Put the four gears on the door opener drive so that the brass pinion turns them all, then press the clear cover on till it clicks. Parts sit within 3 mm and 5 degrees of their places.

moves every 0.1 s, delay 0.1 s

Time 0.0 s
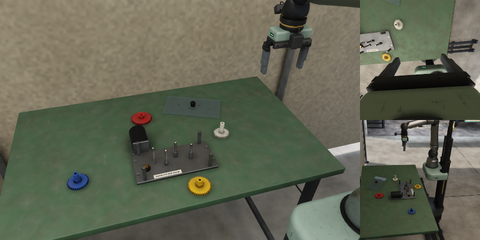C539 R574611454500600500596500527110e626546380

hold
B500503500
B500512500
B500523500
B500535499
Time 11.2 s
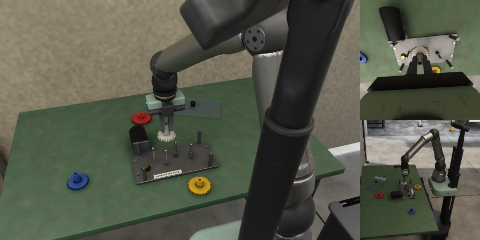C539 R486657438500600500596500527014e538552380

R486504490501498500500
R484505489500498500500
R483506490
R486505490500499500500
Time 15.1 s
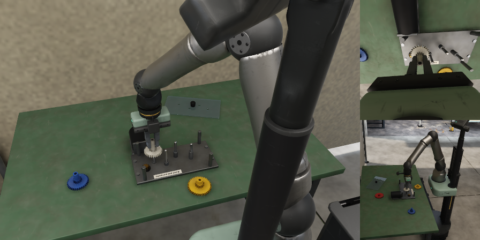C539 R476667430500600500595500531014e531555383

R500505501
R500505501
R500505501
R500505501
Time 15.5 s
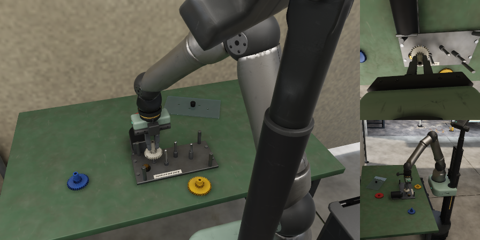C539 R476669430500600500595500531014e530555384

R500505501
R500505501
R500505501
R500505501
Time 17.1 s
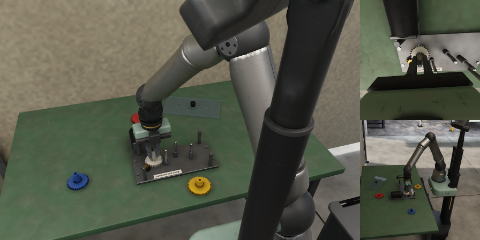C539 R476677430500600500595500532014e527558387

R500500501
hold
hold
hold
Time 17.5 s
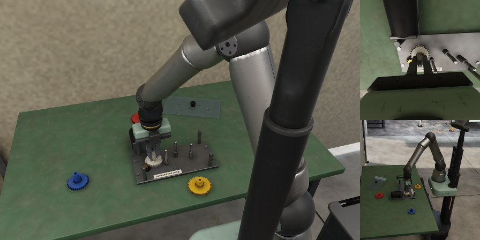C539 R476677430500600500595500532014e527558387

hold
hold
hold
R500501501
R500502501
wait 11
R500500500500500500521
R500501500
hold
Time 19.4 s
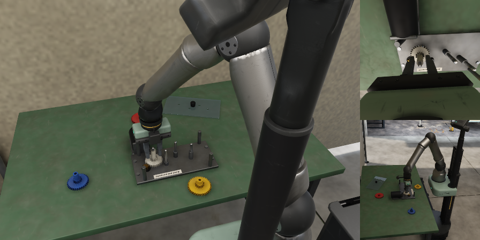C539 R476677430500600500595500532035e527558387

hold
hold
R501499500
hold
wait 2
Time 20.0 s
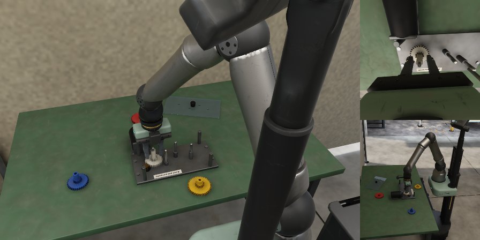C539 R476677430500600500595500532035e527558387

hold
hold
R499500500
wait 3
R500494500
R500488500
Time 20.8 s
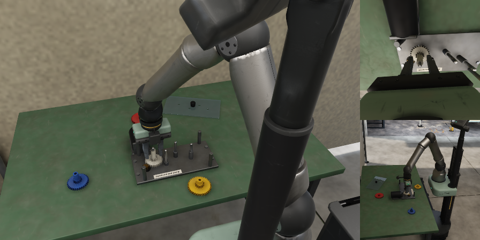C539 R476677430500600500595500532035e527557387

R499484500
R499481500
R499478500
R497477499
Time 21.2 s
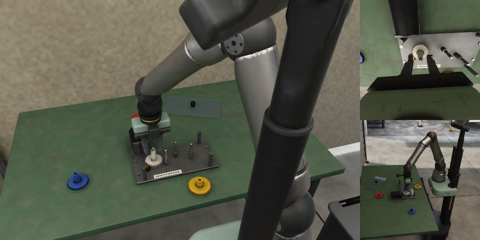C539 R475670430500600500595500532035e530556384

R490478497500501500500
R482481494
R475488492
R471496491
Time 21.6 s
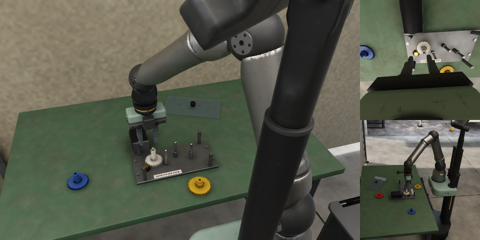C539 R471661429499600500595500531035e531554381

R469500490500501499500
R468502490
R467502489500501500500
R466501489
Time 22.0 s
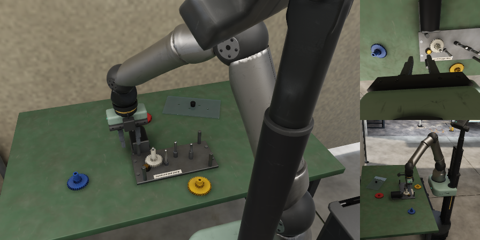C539 R458660424501600500595499530035e524557382

R465500489500501500500
R465501490
R465501490
R465501490501501501500
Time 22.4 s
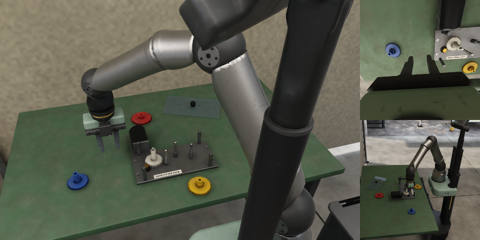C539 R442660419501600500596499529035e515562384

R467501490
R469502489500501500500
R471504490
R473506491
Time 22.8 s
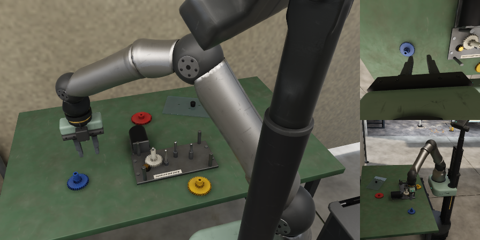C539 R426661414501600501596499527035e503569384

R478511492
R482515494500501501500
R488518497
R495518499
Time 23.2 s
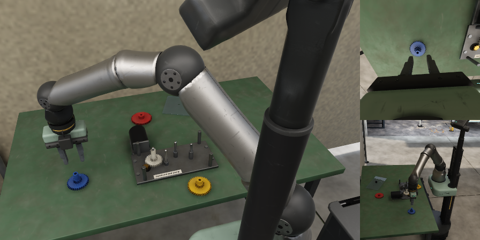C539 R416666411500600500596500526035e496575385

R499516499
R500513500
R500508500
hold
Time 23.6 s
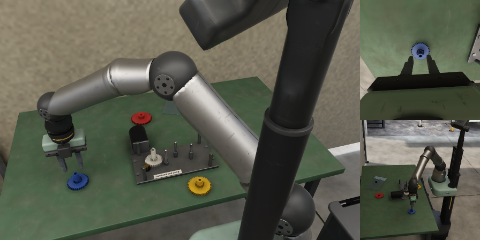C539 R416672411500600500596500526035e494577385

hold
hold
R501503500
R501507499
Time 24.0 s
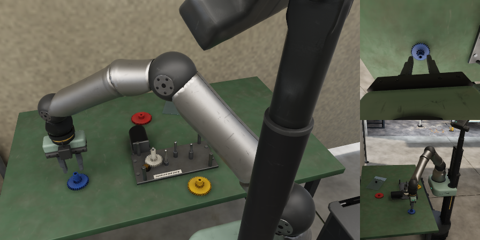C539 R416673411500600500596500526035e494577385

R501510499
R500512499
R500512500
R501512500
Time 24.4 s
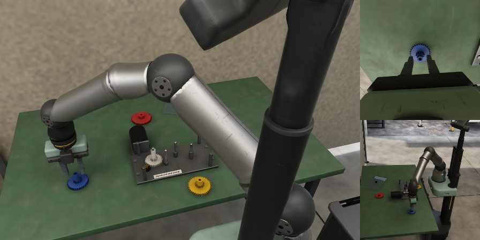C539 R416678410500600500596500526035e493578386

R500510500500499500500
R500508500
R500505500
hold
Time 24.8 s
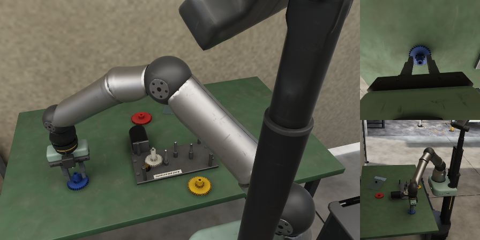C539 R416682410500600500596500527035e492580386

hold
hold
R500500500500500500465
hold
hold
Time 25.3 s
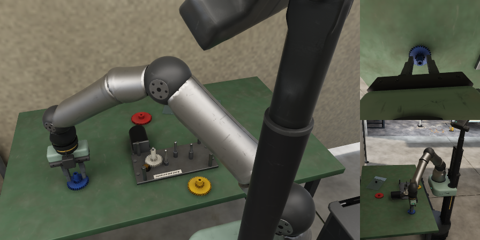C539 R416682410500600500596500527015e492580386

hold
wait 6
R500494500
R500488500
R500484500
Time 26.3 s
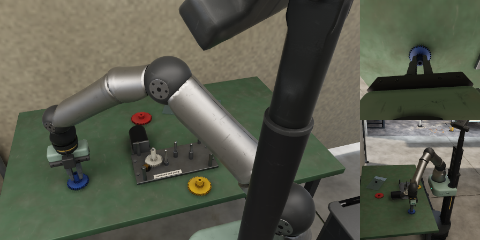C539 R416681410500600500596500527014e492580386

R501481500
R502478500500501500500
R503477501
R506476502
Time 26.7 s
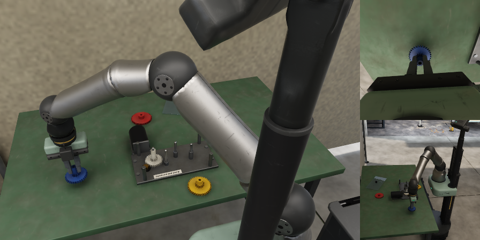C539 R417673410500600500596500527014e495576385

R510474503
R516475505
R522478506
R528483507499501499500
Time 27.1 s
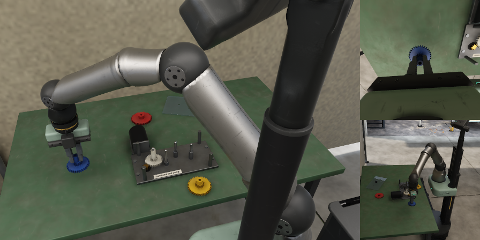C539 R421662412500600501596500526014e501571384

R531488508
R533494508
R535497508
R536499509500501500500
